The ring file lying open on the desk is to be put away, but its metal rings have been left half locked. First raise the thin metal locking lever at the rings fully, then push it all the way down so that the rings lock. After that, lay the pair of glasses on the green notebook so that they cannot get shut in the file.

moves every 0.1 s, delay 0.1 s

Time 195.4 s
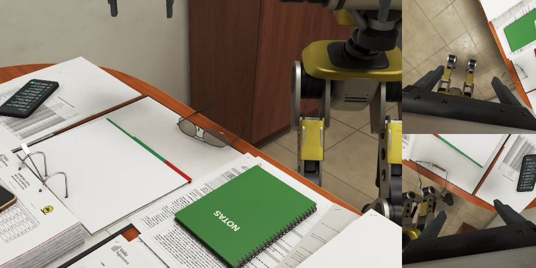C535 R467592492500600500400500507110e524550451 L592575439500600500400500506110e660545441

hold
R499501498
R498502496499501500500
R496503491498503501500
R494505486497505502500
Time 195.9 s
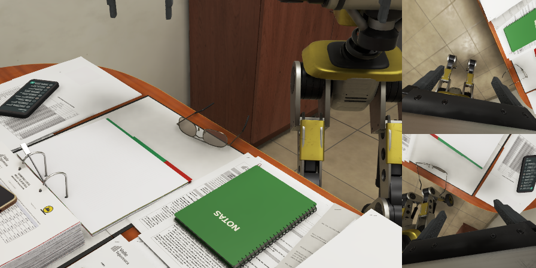C535 R466593490499600498400499509110e524551450 L592575439500600500400500506110e660545441

R491508481495506502500
R489510477494507503500
R487512474494508503500
R485512470493509503500
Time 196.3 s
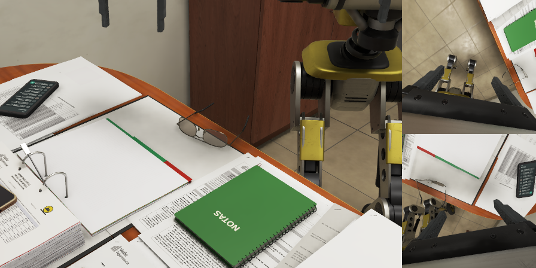C535 R461597480495599491402497520110e525553449 L592575439500600500400500506110e660545441

R483513468492511504500
R482513466492511505500
R482514464491511505500
R481515462490512504500
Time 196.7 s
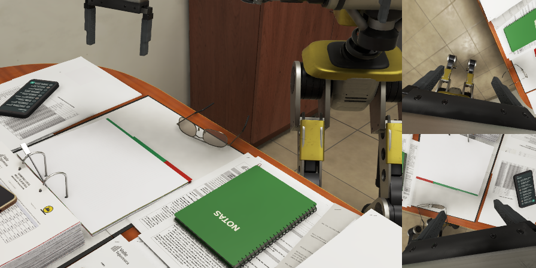C535 R453603465486597480407494536110e527557447 L592575439500600500400500506110e660545441

R481514462491512504500
R481514462491512505500
R481514463491512505500
R481514464491512505500
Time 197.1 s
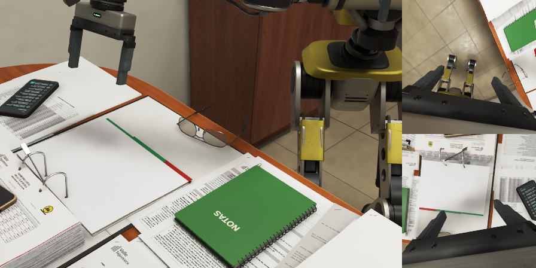C535 R445610449476593471416495554110e528562445 L592575439500600500400500506110e660545441

R481513466491511505500
R483513468492510504500
R484512470493509504500
R486510473493509504500
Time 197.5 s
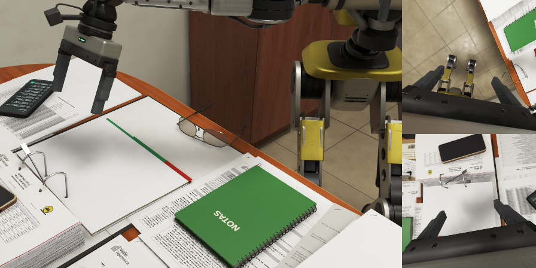C535 R437615434465587465426497567110e528567444 L592575439500600500400500506110e660545441

R488508477494508503500
R490507482495506503500
R492505487497504503500
R495504491498503502500
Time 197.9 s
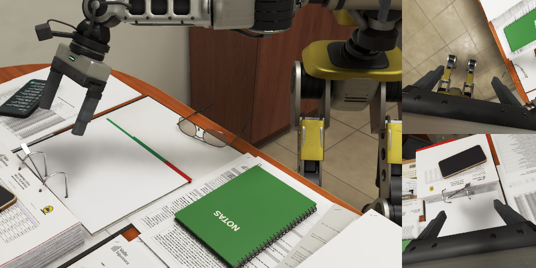C535 R433619426458583462433500574110e528570444 L592575439500600500400500506110e660545441

R498502495
hold
hold
R499500500499500499497
R498501499499500499489
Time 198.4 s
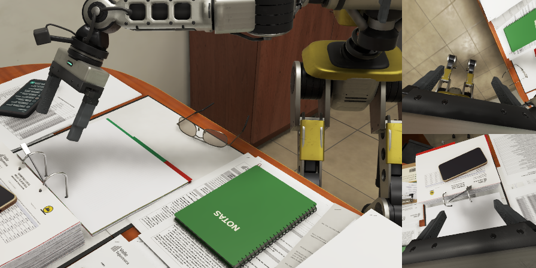C535 R432619425457582462434500575110e528571444 L592575439500600500400500506110e660545441

R496502497498500498500
R495502496497500497478
R493502496496500497500
R492503495496500497464
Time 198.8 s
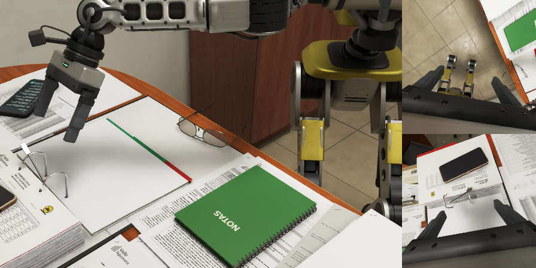C535 R430620423460582459434505575103e524570445 L592575439500600500400500506110e660545441

R491504494495500496500
R491504493494500495486
R491504493494500495500
R491505492495500495486
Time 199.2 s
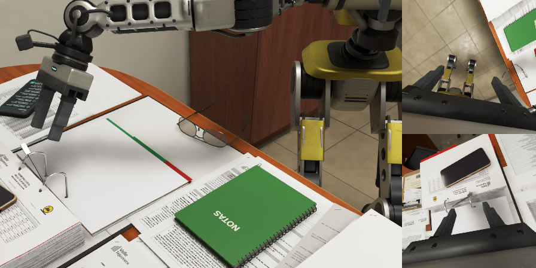C535 R426622420465581453435515574060e516570449 L592575439500600500400500506110e660545441

R490504492495500495500
R490504493495500495489
R491503494495500496500
R492503494495500496492
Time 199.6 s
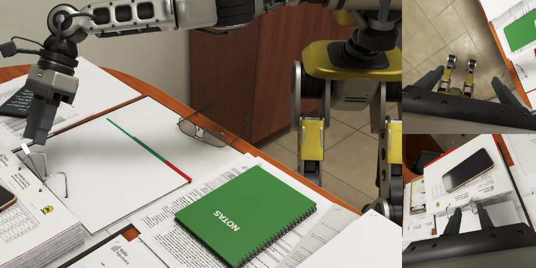C535 R422623417471580447436526573035e508572453 L592575439500600500400500506110e660545441

R493502495495500497500
R494502495496500498497
R496502497498500498500
R498501498
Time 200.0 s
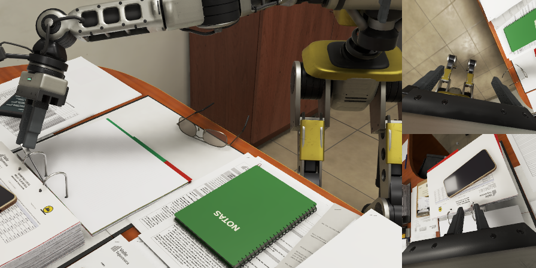C535 R419624415475577442438533571024e504573457 L592575439500600500400500506110e660545441

R499500499499500499500
R499500500499500500500
hold
R500500500
